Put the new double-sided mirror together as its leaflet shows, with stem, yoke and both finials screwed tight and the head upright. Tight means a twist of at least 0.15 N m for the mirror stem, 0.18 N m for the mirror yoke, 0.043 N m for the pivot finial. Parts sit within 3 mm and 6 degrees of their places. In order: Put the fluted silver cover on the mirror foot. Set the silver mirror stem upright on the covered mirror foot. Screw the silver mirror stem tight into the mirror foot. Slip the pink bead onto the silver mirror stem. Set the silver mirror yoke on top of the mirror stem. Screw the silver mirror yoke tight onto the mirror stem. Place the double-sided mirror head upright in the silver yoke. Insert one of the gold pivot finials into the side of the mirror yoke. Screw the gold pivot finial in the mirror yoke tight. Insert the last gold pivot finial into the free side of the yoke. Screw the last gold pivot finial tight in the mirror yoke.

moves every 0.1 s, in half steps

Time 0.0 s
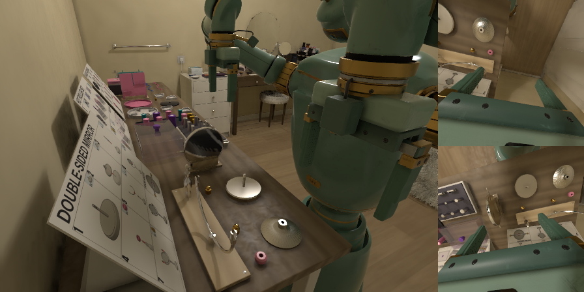C527 R505546412500600500542500409110e501509482 L544550311500600500543500410110e607517284

L502498500
R502492500 L502492502e504490502
R504478502e510474504 L504478502e512466508
R506460504500500502500e518454507 L504460502500500502500e516442514
R506450504e522444505 L504450502e515434516
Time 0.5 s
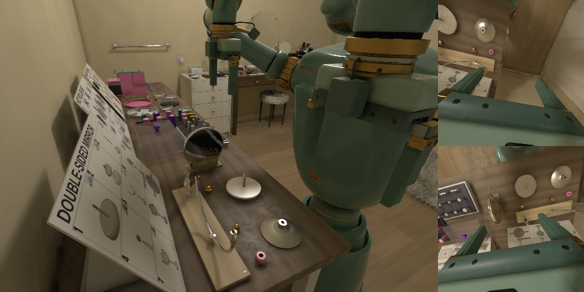C527 R505540412500600500542501409110e503503482 L544544311499600500543501410110e609510286

R504444500e522442503 L504444502e511434518
R500454498e518450503 L500454500e510444514
R498460500e514456502 L500460500e506450512
R498460500e514456502 L500460500e506450512
R500464500e514458502 L498464500e504450512
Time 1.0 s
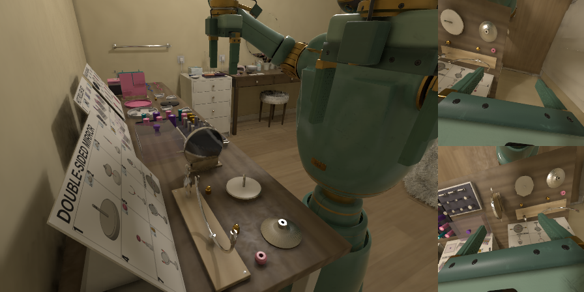C527 R505527412500600500542501409110e508489483 L544531311500600500543500410110e611494290

R498476500e510464502 L498476498e504458508
Re504482502 L498492500e502478504
R500500500500500498500 L500500500500500500500
hold
L500496500
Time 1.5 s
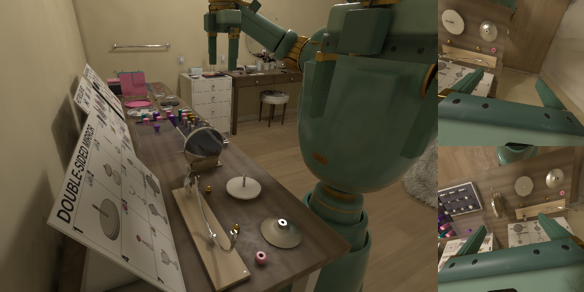C527 R505526412501600501542500409110e509485483 L543530311500600501543500410110e612489291

R502496500
R498500506500502502493 L502504506500500500494
R483512521500512500500 L501530518
R469526541500522500489 L501558532500500500490
R454538559500528500500 L501580546
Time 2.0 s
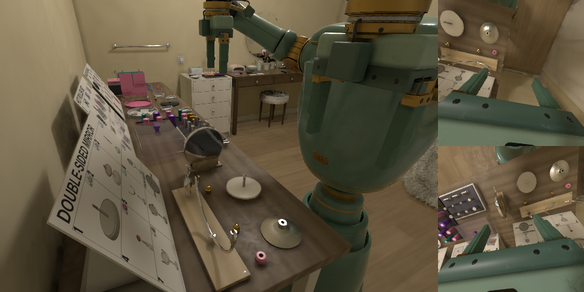C527 R500530418500600501532500405092e509487487 L544539316500600500543500410095e611491290

R448544566500532500490 L500588552500500500491
R448548568500536500500 L502592554
R450546568500536502489 L502592552500500500491
R448546568500534502500 L502592552
R446546568500534500489 L502594554500500502491
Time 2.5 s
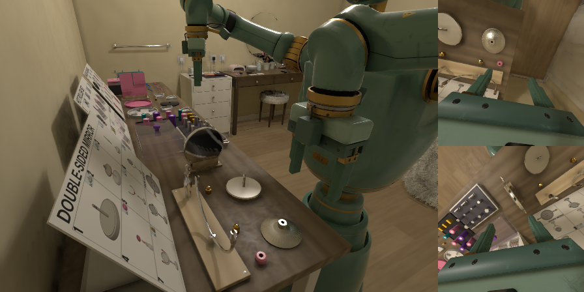C527 R485543437501600500499500400060e511497503 L544565331501600500543499410067e603500289

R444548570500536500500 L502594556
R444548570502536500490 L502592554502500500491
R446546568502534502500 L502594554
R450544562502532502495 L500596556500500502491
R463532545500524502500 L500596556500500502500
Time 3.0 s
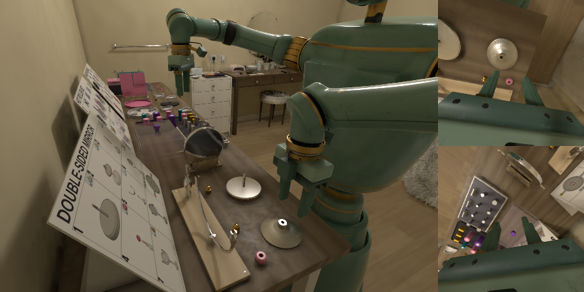C527 R471556455501600500467500406045e513506512 L544592346501600500543499410050e589513292

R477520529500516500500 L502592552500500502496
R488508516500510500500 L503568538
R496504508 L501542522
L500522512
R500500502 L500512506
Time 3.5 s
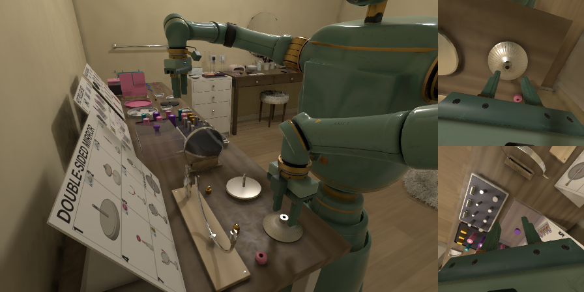C527 R468558458501600500461500408045e514508514 L544605354500600500543500410046e580523298

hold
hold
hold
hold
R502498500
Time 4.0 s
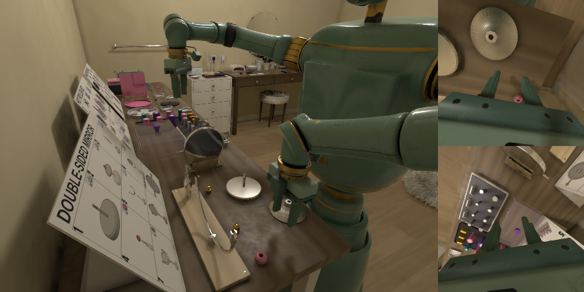C527 R468558458501600500462500408045e514508514 L544606354500600500543500410046e580524298

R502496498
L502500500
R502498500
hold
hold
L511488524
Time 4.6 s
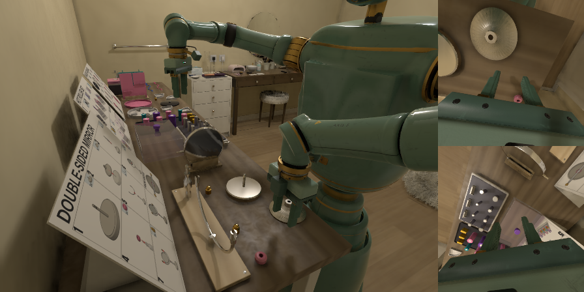C527 R468558458501600500462500408045e514508514 L545606354500600500543500410046e580524298

L524478551
L534482571
L540492577
L530506559
L519516535
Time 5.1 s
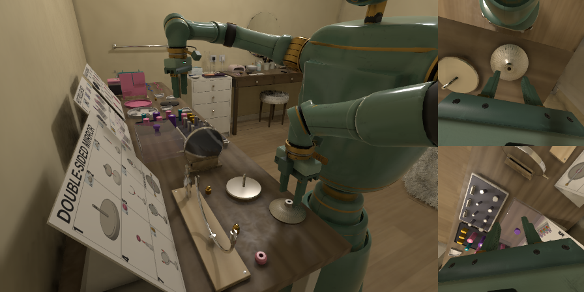C527 R468558458501600500462500408045e514508514 L553604371500600499543500410046e571522306

L511516518
L506510508
L502504504
hold
hold
hold
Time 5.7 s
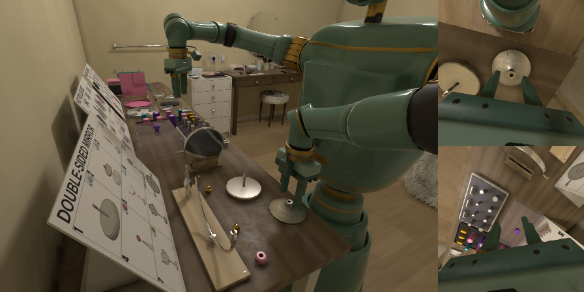C527 R468558458501600500462500408045e514508514 L554606373500600500543500410046e569524308

L500514498502500500500
L500528496
L500526496
L500516498500500500460
L502506500500498500460
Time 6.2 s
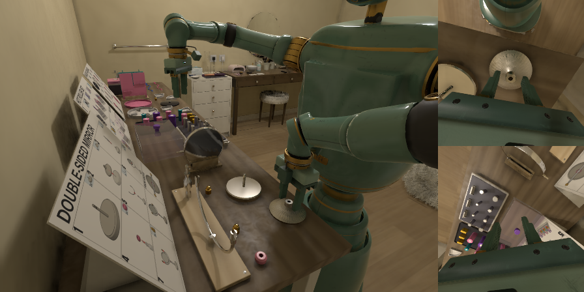C527 R468558458501600500462500408045e514508514 L553611372500600501543500410044e569528308

L502500502500498500460
L502498500500500500479
L500498500
hold
hold
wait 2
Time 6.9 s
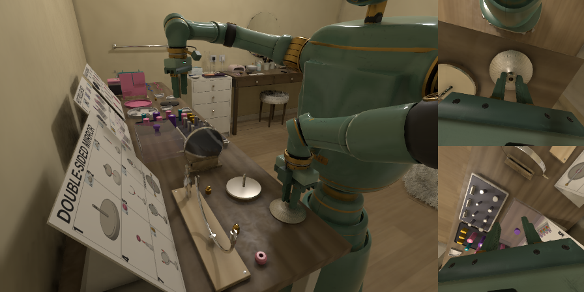C527 R468558458501600500462500408045e514508514 L553611373500600501544500410021e569528308

L498478502
L494456506
L479442517
L465436527
L455434535e477460533
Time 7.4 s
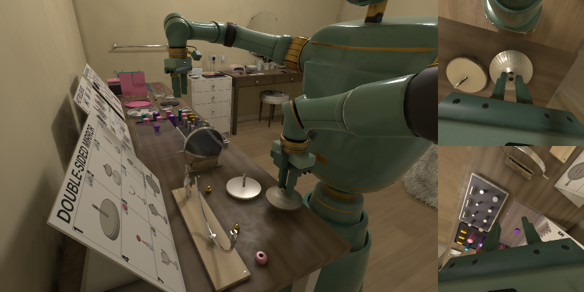C527 R468558458501600500462500408045e514508514 L549600376500600501544500410021e567519311

L449436540
L440452548
L434472554
L432494554
L436510550
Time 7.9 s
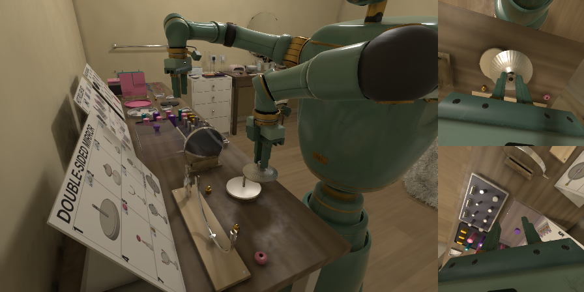C527 R468558458501600500462500408045e514508514 L532589389501600500544500410021e558514325

L453516539
L473514523
L486508512
L492504504
L496502502
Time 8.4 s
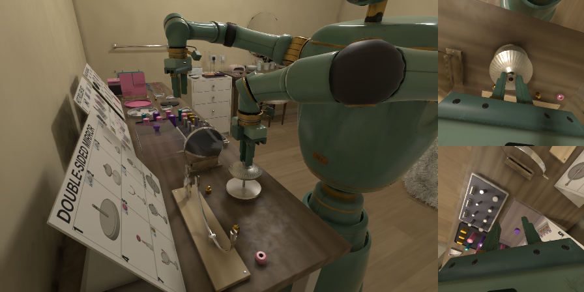C527 R468558458501600500462500408045e514508514 L524592396500600501544500410021e555517333

hold
L502500500
hold
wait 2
L502504500
L504510502
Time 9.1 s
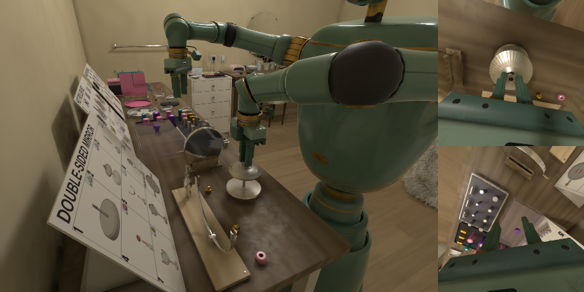C527 R468558458501600500462500408045e514508514 L524593396500600501544500410021e554518333

L502514502
L500518500
L500528500
L502538500
L502542500
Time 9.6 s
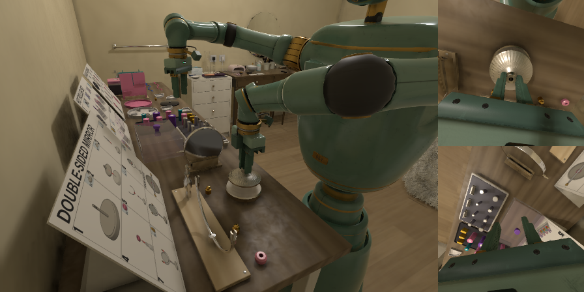C527 R468558458501600500462500408045e514508514 L524600396500600500544500410021e554522334

L502542500
L502528500
L502516500
hold
hold
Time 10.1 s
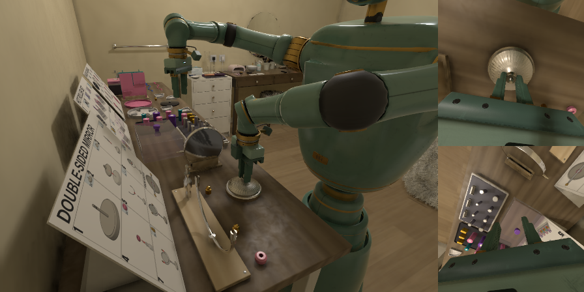C527 R468558458501600500462500408045e514508514 L524607396500600501544500410021e554527335

hold
L502500500500502500525
hold
hold
hold
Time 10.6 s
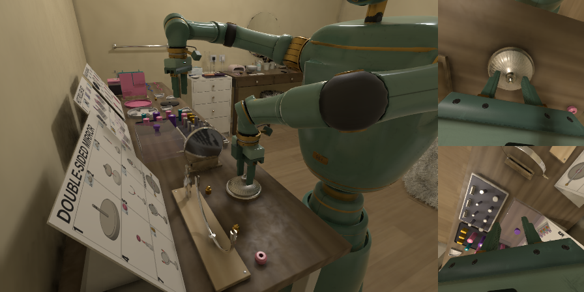C527 R468558458501600500462500408045e514508514 L524608396500600501543500410046e554527335

R505504484500500500504 L500486500
R511510456500498500500 L500462502
R516516428500496500503 L502450492
R519520409500494500500 L503450474
R519522401500494502500 L504468448e519484453
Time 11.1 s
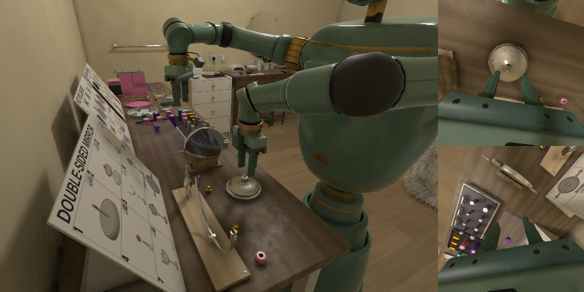C527 R471562442501600500465501406048e509508505 L525597392500600501543501410046e555521332

R521524397500494502500 L507490420
R521524395498494500503 L509506402500500498505
R521524397498494500500 L507512398
R521526399498494500504 L507514396
R521524399498494500500 L509512396
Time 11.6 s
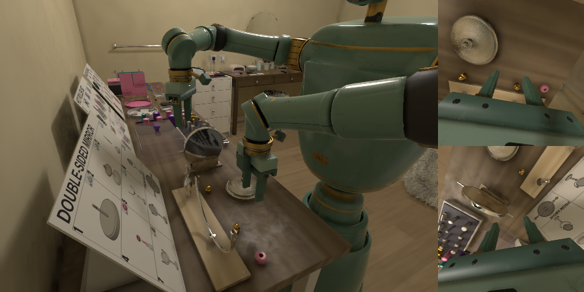C527 R477570413501600500470501405052e501510484 L526599365500600501543501410051e566522312

R521526399500494500500 L509512398
R519532401500492502500 L505514398
R517546408498492502503 L505520400
R514564422498492502500 L507528404
R510580442498494500500 L506534424
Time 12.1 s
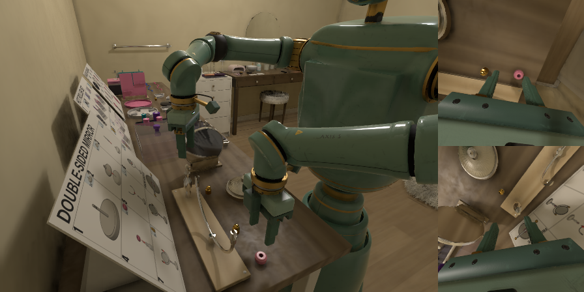C527 R481583389501600501477501403055e499516459 L528606338501600501543501410051e581526297

R507592464498494500500 L503534456
R503586482498494502500 L501526484
R500562496498496502500 L500514494
R500538502 L502508498
R500522502500498502500
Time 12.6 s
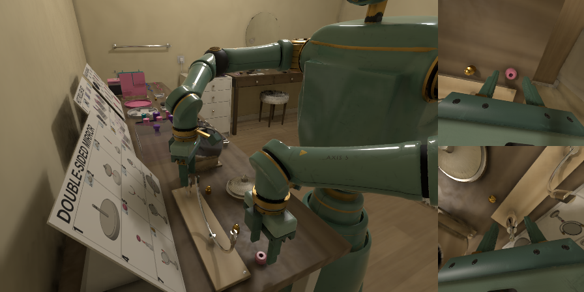C527 R482601385501600500480500402055e500528453 L528611334501600501543500410051e584530296

R500510500
L500498500
hold
hold
R500500502
hold
R500500502
R500500502 L502498502
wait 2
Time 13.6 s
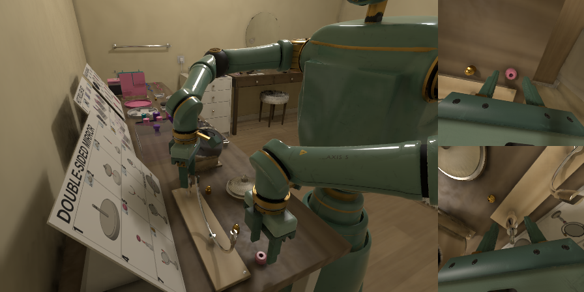C527 R482602386500600500481500402055e500529453 L528611334501600501543500410051e584530296

hold
R498512500
R496526500
R498524498
R500514498500500500460
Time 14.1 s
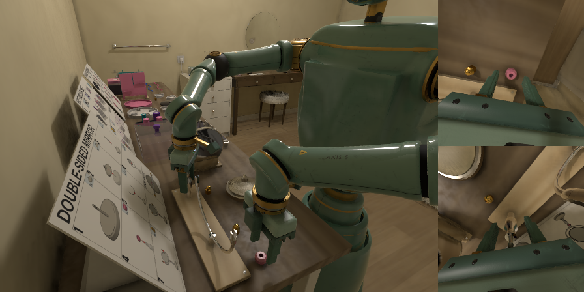C527 R481606385500600500481500402055e501531452 L528611334501600501543500410051e584530296

R502506500500498500460
R502500502500498500460
R500498502500500500477
R500498500
hold
hold
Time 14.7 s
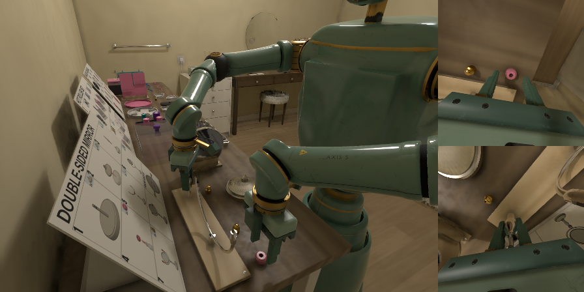C527 R481607385500600501481501402023e501532452 L528611334501600501543500410051e584530296

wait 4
R502496500
hold
hold
hold
R502474500
R504448502500498500500
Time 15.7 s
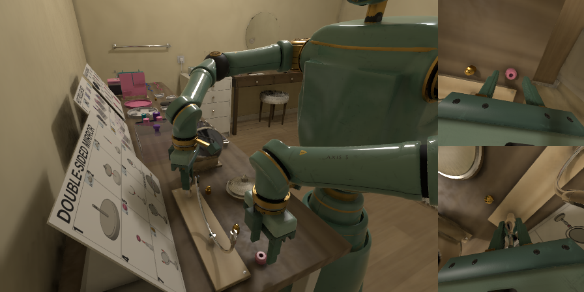C527 R481605385500600501481501402023e501530452 L528611334501600501543500410051e584530296

R516438505500488500500
R536442509500472500500
R564452516500448498500
R589460523500428498500
R601468527500420500500
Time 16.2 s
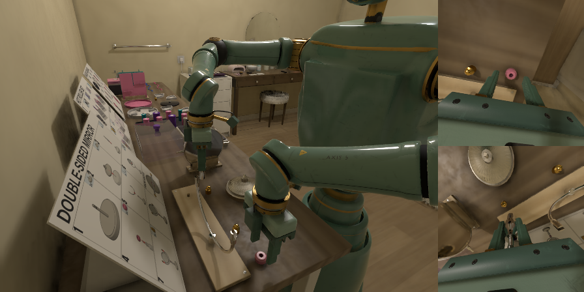C527 R494590388500600500519500402023e499520459 L528611334501600501543500410051e584530296

R605476527502416498500
R605488527502412498500
R599500525502414498500
R577510518502434498500 L500498500
R548514512500458498500
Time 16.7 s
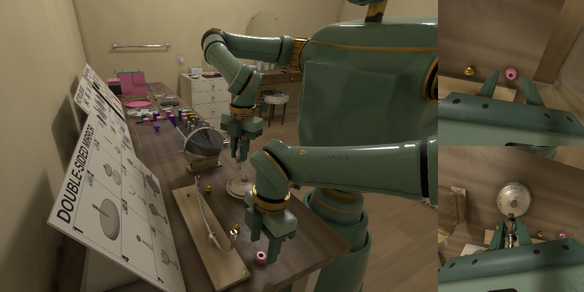C527 R520588395500600501581501441023e499514461 L528611334501600501543500410051e584530296

R526512507500474498500
R516506505500486500500
R508502502
hold
hold
hold
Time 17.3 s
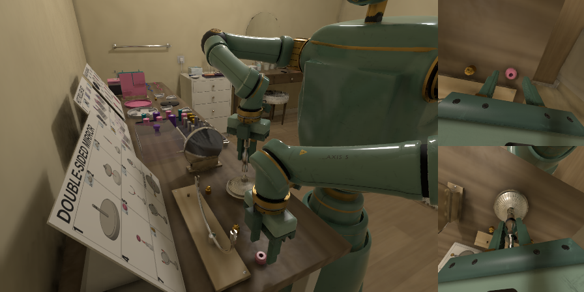C527 R524590396500600500588500452023e499514460 L528611334501600501543500410051e584530296

R502506500
R504512502
R502516502
R500516500e498518500
R502514500
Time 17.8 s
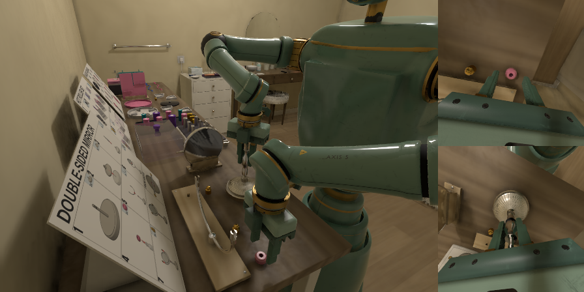C527 R524594396500600500588500452023e499517460 L528611334501600501543500410051e584530296

R500510500500506500500
R500506500500544500500
R502502500500586500500
R500502500500604500500
R502502500500608500500
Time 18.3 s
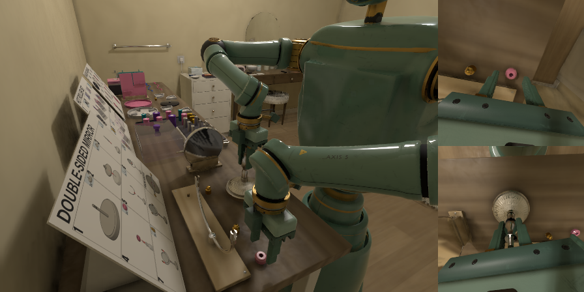C527 R524595396500600500551500414023e499522461 L528611334501600501543500410051e584530295

R502502500500610500500
R502502500500610500500e502540508
R502502500500610500500
R502502500500610500500
R502502500500608500500
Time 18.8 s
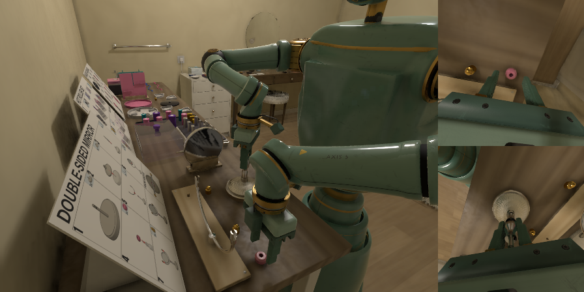C527 R524595396500600500452500413023e499531463 L528611334501600501543500410051e584530296

R502502500500608500500
R502502500500610500500
R502502500500608500500
R502502500500610500500e508542506
R502502500500610500500
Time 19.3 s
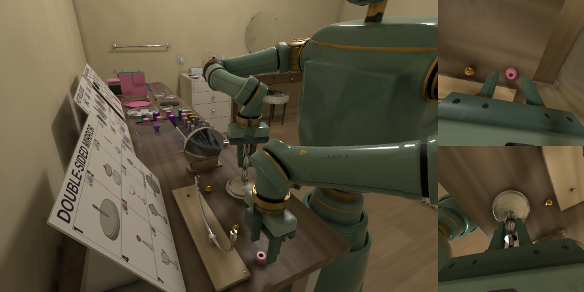C527 R524595396500600500400500497023e500540464 L528611334501600501543500410051e584530296

R502502500498608500500
R502502500498608500500
R502502500500608500500e506520500
R502502500500610500500e502506500
R502502500500610500500e500500500
